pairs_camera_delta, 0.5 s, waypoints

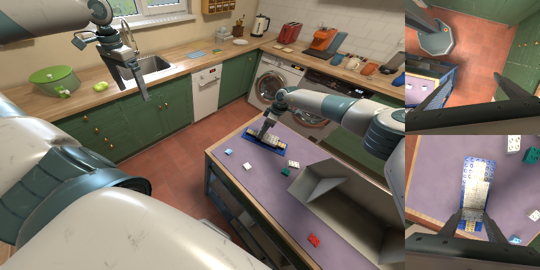R 344 -15 784, -7 59 80, -55 65 -53, 62. L -289 -181 564, 0 63 77, -86 -39 32, 128. Base. Camera 1528, 0 -63 -78

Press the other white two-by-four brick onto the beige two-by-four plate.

R: position x=+3 y=+5 z=+2 grip=-10 | L: position x=+0 y=+0 z=+0 rotation rx=+0.1 ry=+0.0 rz=+0.0 | base forward=+0 left=+0 turn_left=+0.0
